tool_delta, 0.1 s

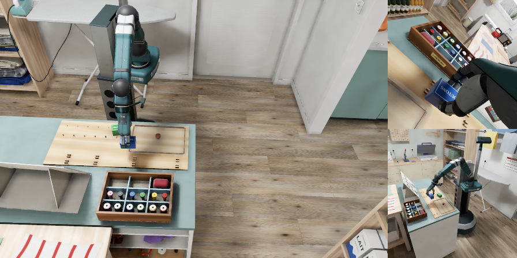R -238 1008 855, 0 100 6, 2 6 -100, 37, tips 15 20 124, 22 71 126, 5 72 126. Base. Camera 1133, 4 73 68, 100 -6 0

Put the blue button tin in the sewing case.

R500500500500500500485t501513498i500492498m500495499 B501500498
